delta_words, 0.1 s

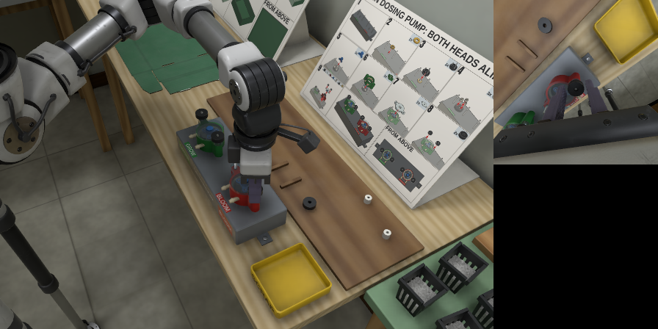R 16 594 495, 0 100 0, -2 0 -100, 34. Base. Camera 706, 0 73 68, 100 0 0

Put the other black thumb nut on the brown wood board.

R right 0 cw 27 B500500500
